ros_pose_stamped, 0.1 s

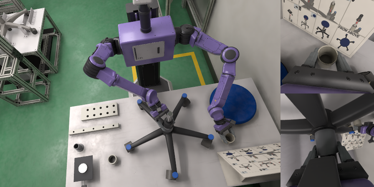R 580 37 200, 72 40 -57, -48 88 0, 63. L 684 413 52, 74 35 -58, 43 -90 0, 56. Base. Camera 862 -68 1211, -45 -3 -89, 13 99 -9
right_pose: {position: {x: 0.5796, y: 0.0370, z: 0.2003}, orientation: {x: -0.221, y: 0.859, z: 0.115, w: 0.447}}
right_gripper: {position: 0.0629}
left_pose: {position: {x: 0.6837, y: 0.4129, z: 0.0524}, orientation: {x: -0.866, y: -0.194, z: -0.449, w: 0.101}}
left_gripper: {position: 0.0559}
base: {forward: 0.0000, left: 0.0000, turn_left: 0.000}

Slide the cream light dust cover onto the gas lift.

right_pose: {position: {x: 0.5798, y: 0.0371, z: 0.2003}, orientation: {x: -0.221, y: 0.859, z: 0.115, w: 0.447}}
right_gripper: {position: 0.0529}
left_pose: {position: {x: 0.6838, y: 0.4130, z: 0.0632}, orientation: {x: -0.866, y: -0.195, z: -0.449, w: 0.100}}
left_gripper: {position: 0.0459}
